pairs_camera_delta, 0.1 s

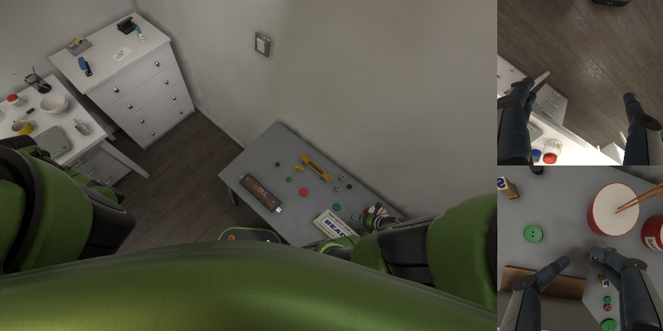R 520 255 901, 23 24 94, 90 32 -30, 28, tips 0 -23 145, 12 23 147, -12 21 146. L -721 99 790, 0 39 92, -8 92 -39, 126, tips 0 75 145, 12 -74 147, -12 -74 147. Base. Camera 1029, 0 -39 -92

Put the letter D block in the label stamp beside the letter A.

R: position x=+32 y=+43 z=+18 rotation rx=+2.1 ry=+3.9 rz=+14.3 grip=+1 thumb thumb_x=+0 thumb_y=-1 thumb_z=+0 middle middle_x=+0 middle_y=+0 middle_z=+0 | L: position x=+0 y=+0 z=+0 rotation rx=+0.0 ry=-0.1 rz=+0.0 | base forward=+0 left=+0 turn_left=+0.0
